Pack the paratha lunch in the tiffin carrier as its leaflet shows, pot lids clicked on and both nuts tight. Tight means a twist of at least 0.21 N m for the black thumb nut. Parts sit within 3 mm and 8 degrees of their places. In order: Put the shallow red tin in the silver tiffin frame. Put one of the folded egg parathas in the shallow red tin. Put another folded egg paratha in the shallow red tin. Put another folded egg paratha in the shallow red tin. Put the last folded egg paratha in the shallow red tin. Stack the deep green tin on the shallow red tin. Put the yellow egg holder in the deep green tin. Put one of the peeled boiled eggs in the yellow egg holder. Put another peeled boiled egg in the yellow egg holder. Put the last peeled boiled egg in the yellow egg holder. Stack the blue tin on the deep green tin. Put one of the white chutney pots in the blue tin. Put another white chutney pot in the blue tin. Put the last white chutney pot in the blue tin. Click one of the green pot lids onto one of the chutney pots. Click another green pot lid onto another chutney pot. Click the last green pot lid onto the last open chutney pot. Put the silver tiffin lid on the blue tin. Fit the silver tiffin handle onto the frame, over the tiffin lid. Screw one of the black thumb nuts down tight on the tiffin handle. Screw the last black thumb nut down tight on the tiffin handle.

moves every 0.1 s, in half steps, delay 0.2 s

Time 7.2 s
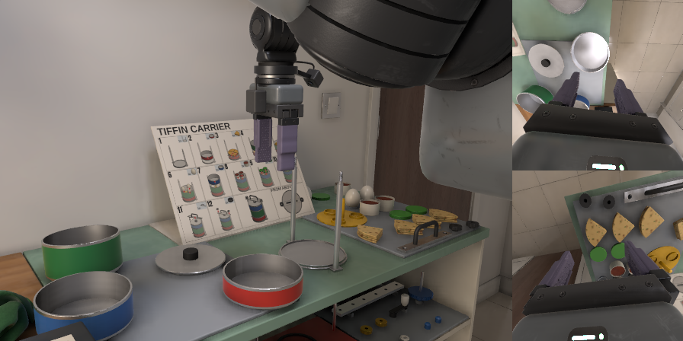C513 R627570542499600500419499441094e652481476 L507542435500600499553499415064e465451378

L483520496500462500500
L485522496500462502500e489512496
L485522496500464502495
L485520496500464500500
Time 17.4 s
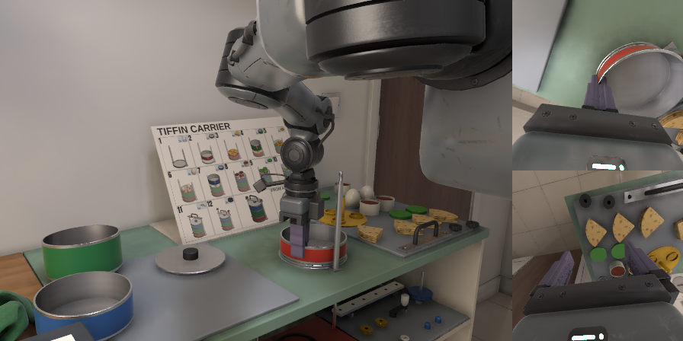C513 R627570542499600500419499441094e652481476 L524597470501600501552499585004e501502406

hold
hold
L500504502500500500518
hold
hold
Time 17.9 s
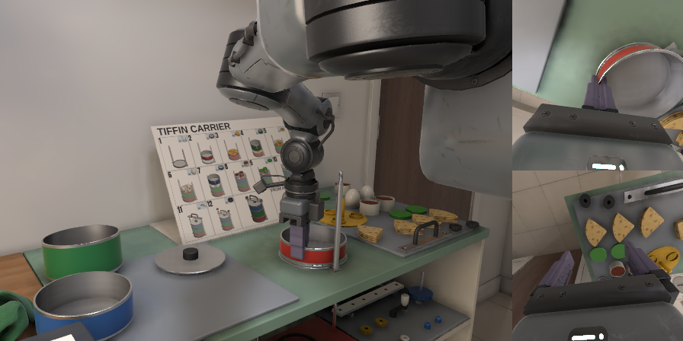C513 R627570542499600500419499441094e652481476 L524598470500600500552499585004e501502406

hold
hold
hold
hold
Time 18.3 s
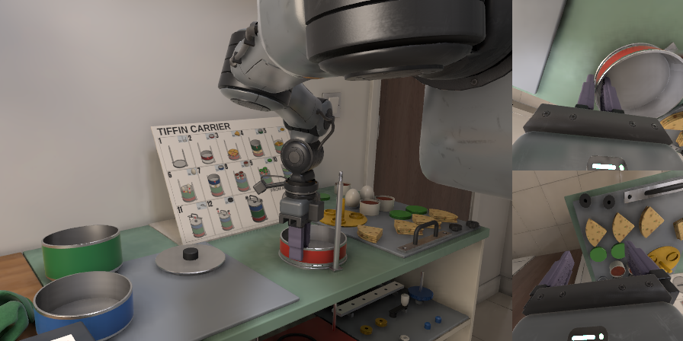C513 R627570542499600500419499441094e652481476 L524598470501600501552499585022e502503406

hold
L500492498
L500480498
L500466500500500500504
L500452500
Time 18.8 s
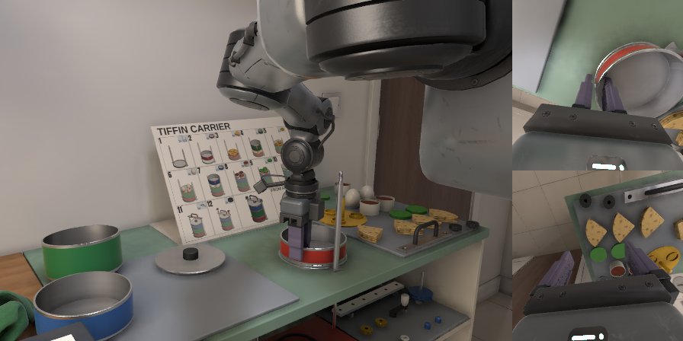C513 R627570542499600500419499441094e652481476 L524596470501600501552499585022e500501406

L492440497e478444501
L473432494500504500500e465428495
L449438485500506500500
L430458476498510500500
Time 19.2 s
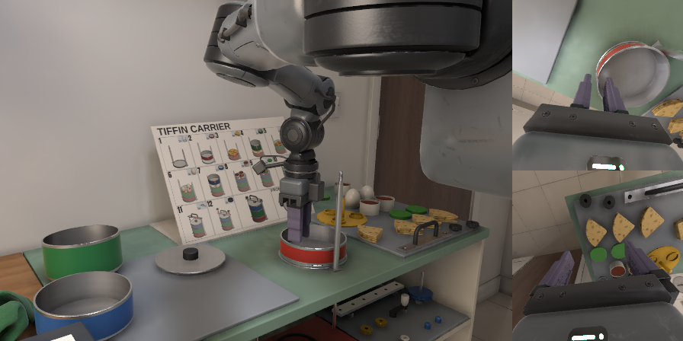C513 R627569542499600500419499441094e652480476 L521583469500600501553499585026e495490405

L417476472498512500500
L415484470500512500500e436462467
L415484470500512500500e440458464
L416482468500512500500e444468462
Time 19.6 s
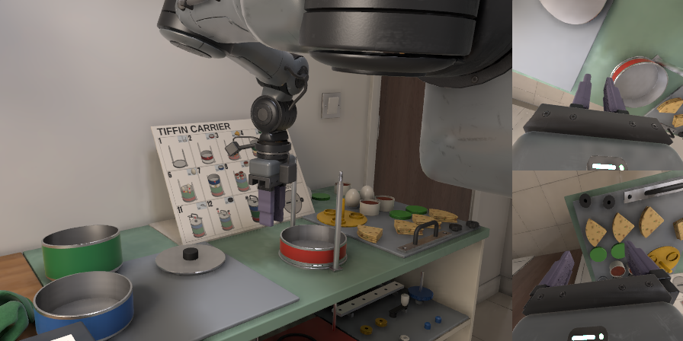C513 R627570542499600500419499441094e652481476 L504576464500600501560499580026e480482399

L417482470500512500504e446478461
L415480470498512500500e450480461
L413480470500512498500e454478460
L412482468500512500500e457482458
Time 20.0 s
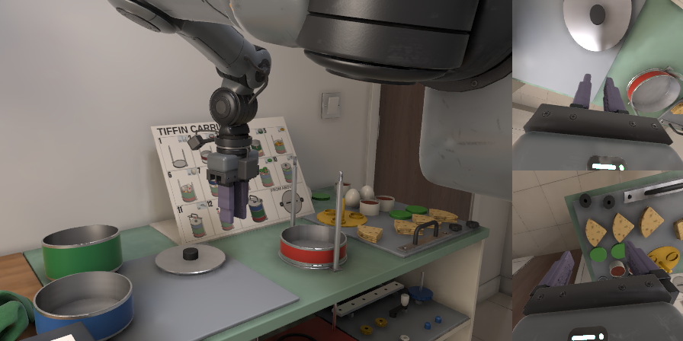C513 R627569542499600500419499441094e652480476 L485572457500600501567499574029e468476390

L411480471500512500500e464482461
L413480472498512500500
L415480474500510500500
L422484475500510500500
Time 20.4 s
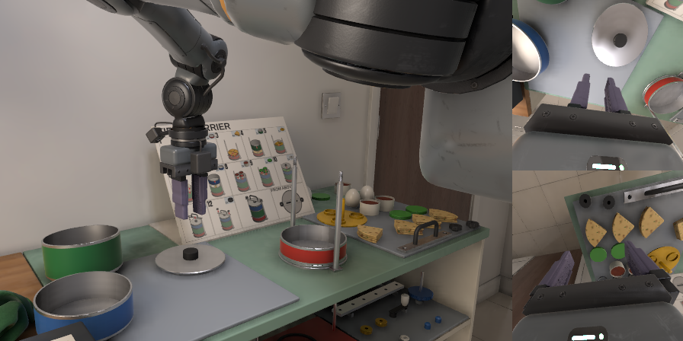C513 R627569542499600500419499441094e652481476 L465568450501600500574499567030e459472381

L432486476500510500500
L442490478500508500500
L453492483500506500500
L466494487500504502500
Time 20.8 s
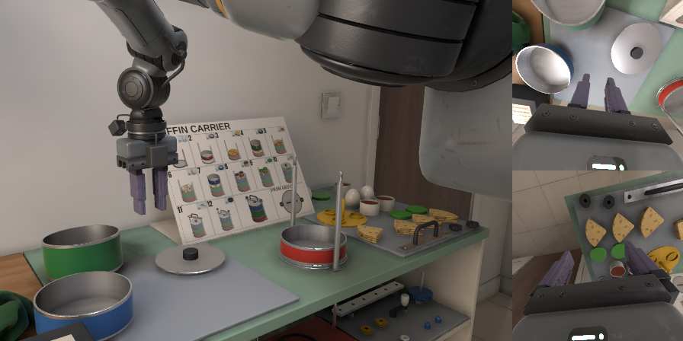C513 R627570542499600500419499441094e652481476 L450565445501600501579499562030e455470375

L481498493500504502500
hold
L498500500
hold
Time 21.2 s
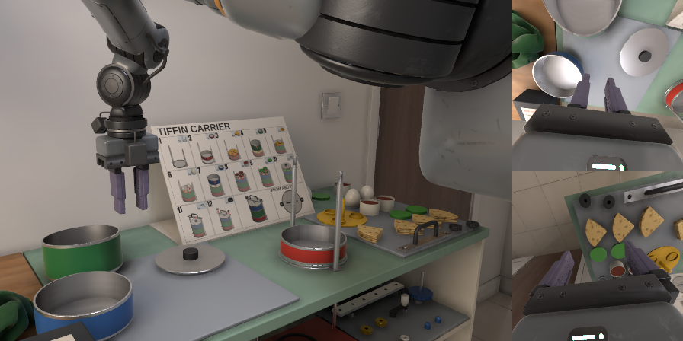C513 R627570542499600500419499441094e652481476 L445564443500600501580499560030e453469373

hold
R502510500500500498497
R502522500500500498496
R502530500
R504538499
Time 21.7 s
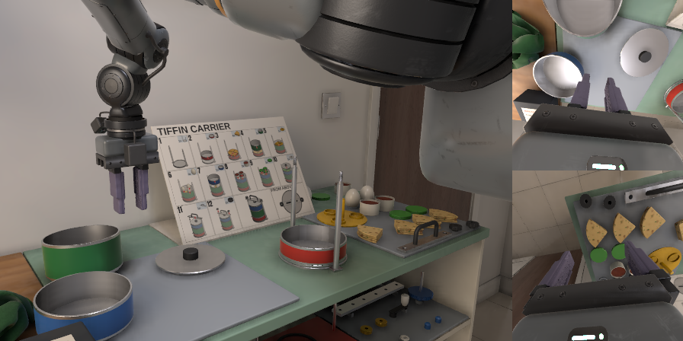C513 R627572542500600500419500441094e651482476 L445564443500600501580499560030e453469373

R504546497500500502496
R502552498
R504558501502500500496
R503560504
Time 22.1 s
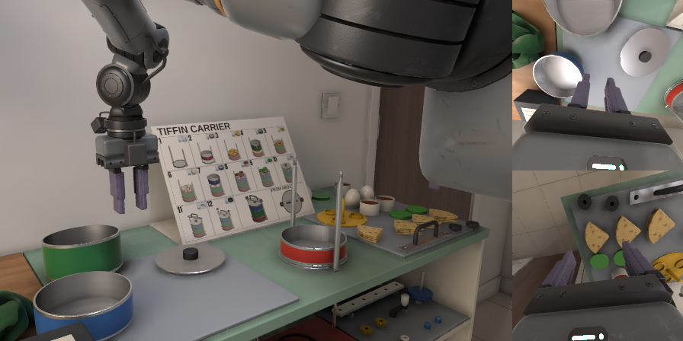C513 R628582542499600499419499441086e651486477 L445564443500600501580499560030e453469373

R500554500500498500496
R500544500
R502538500500500500496
R500532500
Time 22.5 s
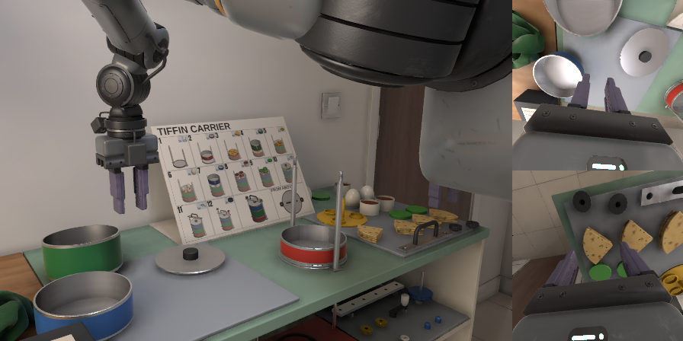C513 R628594542499600500420499440078e648492478 L445564443500600501580500560030e453469373

R498526500
R500518500
hold
R500502500
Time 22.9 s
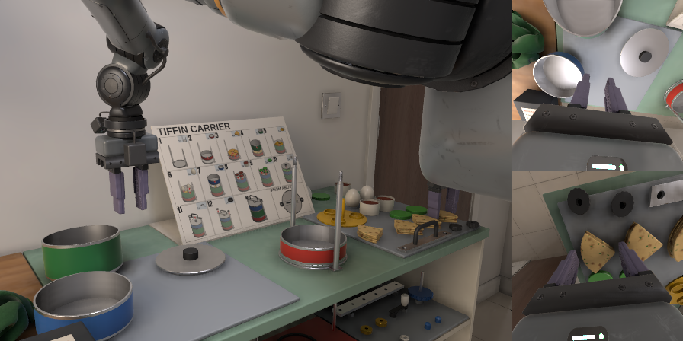C513 R628600542500600499420499440074e646495478 L445564443500600501580499560030e453469373

R500500500500500500496
hold
hold
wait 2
R500500500500500500496
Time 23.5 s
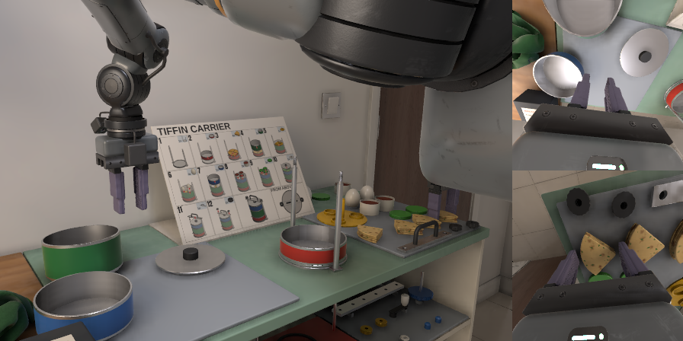C513 R628600542500600500420499440070e646495478 L445564443500600501580499560030e453469373

hold
R500500500500500500496
hold
R500500500500500500496
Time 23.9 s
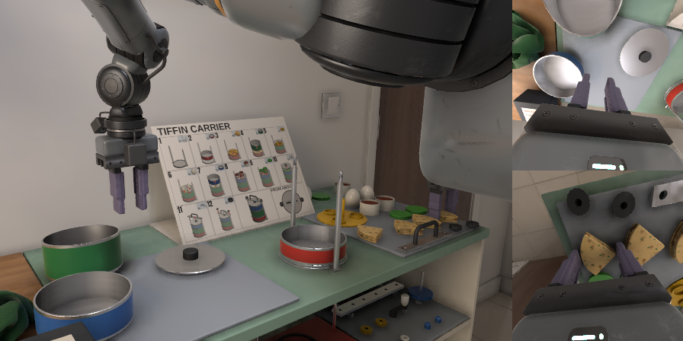C513 R628600542500600500420499440062e646495478 L445564443500600501580499560030e453469373

hold
R500500500500500500496
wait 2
R500488500
R500472500
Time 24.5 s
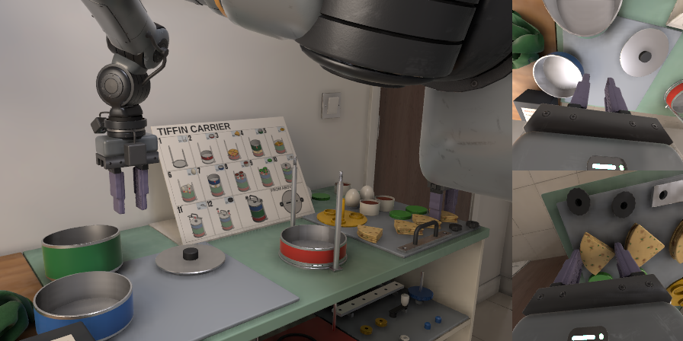C513 R628600542500600500420499440060e646495478 L445564443500600501580499560030e453469373

R498458500
R495452497
R476454487500494500500e517468493
R458460476500488500500e515470494 Le502498502
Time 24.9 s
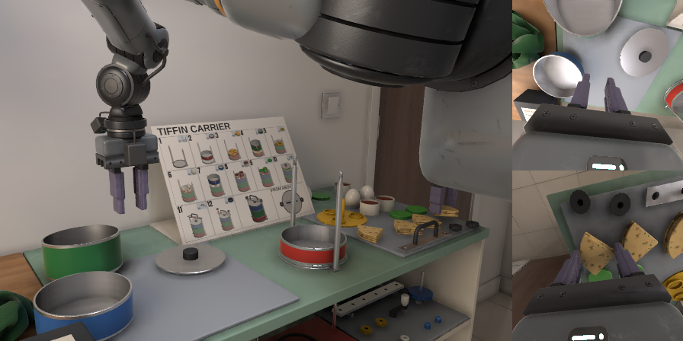C513 R628593542499600500420499440060e649491477 L445564443500600501580499560030e453469373

R442476466500484500500e508484497
R428494464500480500500e494490503 L498496502500500500500
R423504461498478500500e487496506 L500504500
R423500459498480500500e481496507
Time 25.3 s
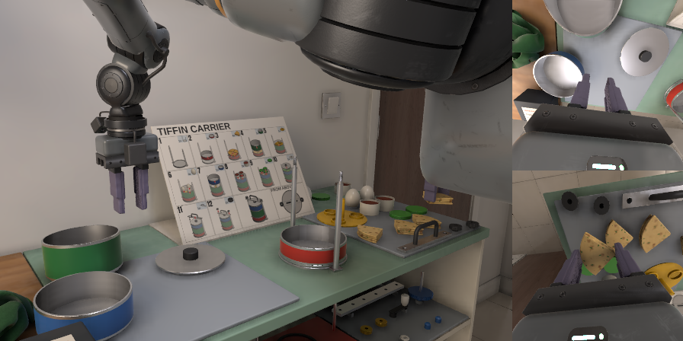C513 R618586536499600500426500433060e650486477 L445564443500600501580499560030e454468374

R423496459500480500500e479494507
R422496463500480500500
R421500461500478500500
R425500460500478500500
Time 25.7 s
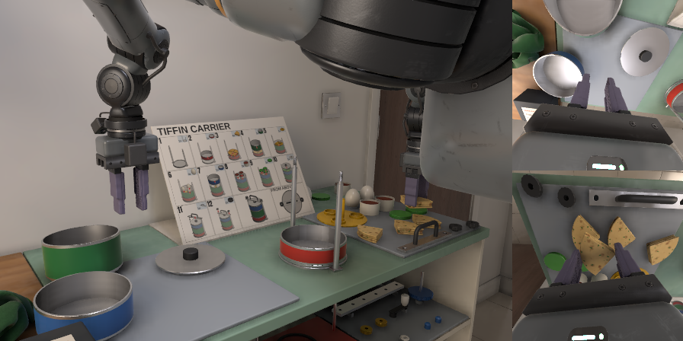C513 R600586527500600500438500422060e645485479 L445564443500600500580500560030e454469373

R425498460500480502500
R425498460498480502500
R424498463498480500500e453492511
R422498463500480500500e447490510
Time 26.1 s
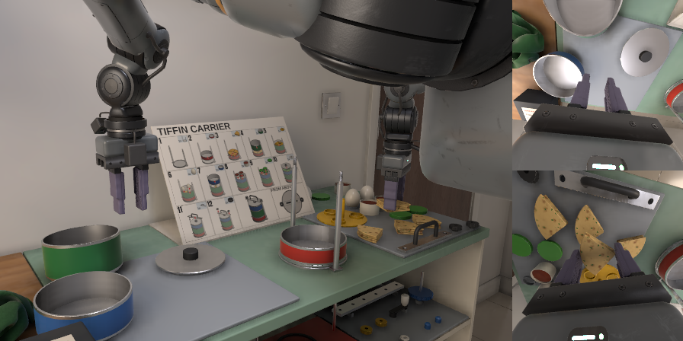C513 R584586518499600500451500413060e638486481 L445564443500600500580500560030e454469373

R422500463500482500500e445496508
R423504461500484500500
R425502460500486500500
R427500460500490500500
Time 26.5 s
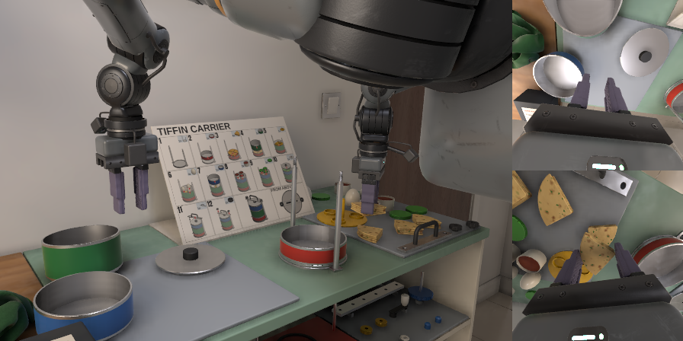C513 R566586510500600499465499406060e625485483 L445564443500600500580500560030e454469373

R426504462
R426508462500498500500
R432506464e441502497
R441502468e449498495
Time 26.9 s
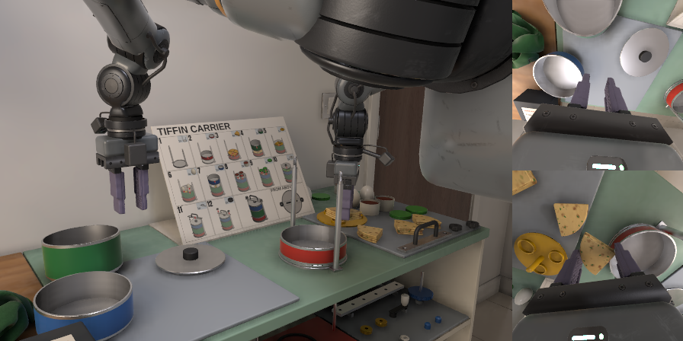C513 R550587501500600500470499404060e612487483 L445564443500600500580500560030e454469373

R456508476
R471518482
R484520490
R494516499
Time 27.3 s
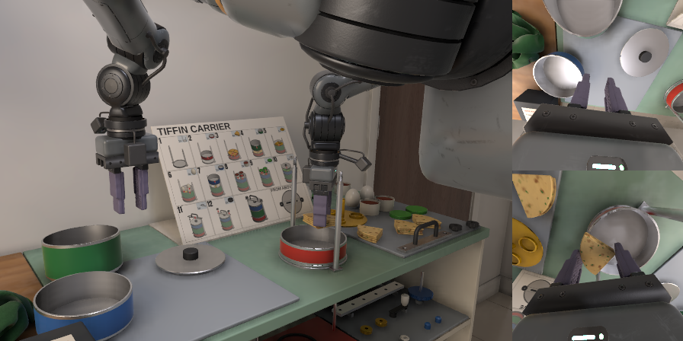C513 R538589494500600500471500404060e602488481 L445564443500600500580500560030e454469373

R500510502
hold
hold
hold
